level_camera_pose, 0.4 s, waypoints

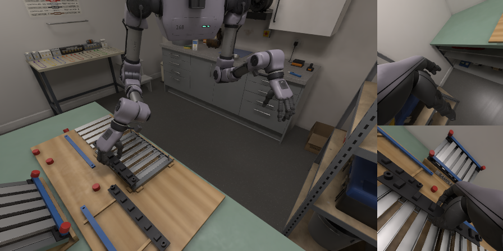R -298 564 518, -4 100 3, -67 0 -75, 29, tips 15 26 125, 22 70 125, 5 70 125, -12 43 55, -28 40 51. L 378 421 680, 0 100 0, -32 0 95, 96, tips 15 12 123, 26 -105 124, 5 -106 125, -16 -106 122, -40 -102 103. Base. Camera 634, 1 60 80, 100 -2 0
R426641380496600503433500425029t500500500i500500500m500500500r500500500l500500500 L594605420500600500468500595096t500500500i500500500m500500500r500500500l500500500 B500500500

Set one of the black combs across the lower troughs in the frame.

R425643380496600503433500425014t503522493i499488497m500490496
